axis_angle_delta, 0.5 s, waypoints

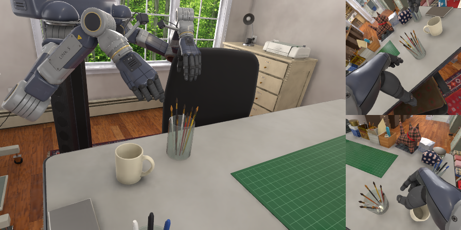R 505 -358 246, 31 43 -85, 77 -64 -5, 5, tips 15 32 124, 16 61 125, 6 44 75, -10 40 66, -21 39 60. L 498 -52 235, -1 -3 -100, -55 84 -2, 96, tips 15 12 123, 21 -106 124, 4 -106 125, -13 -107 122, -28 -104 102. Camera 696 -901 478, -23 87 -45, 95 30 9

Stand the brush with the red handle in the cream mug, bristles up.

right position: 6.5 4.3 -4.6; rotation: 0.61 -0.17 -0.77 17.7; thumb: 0.0 0.0 0.0; index: -0.1 0.0 0.0; middle: 0.0 0.0 0.0; ring: 0.0 0.0 -0.1; little: 0.1 0.0 0.0
left position: 0.0 0.0 0.0; rotation: -0.89 -0.45 0.05 0.1
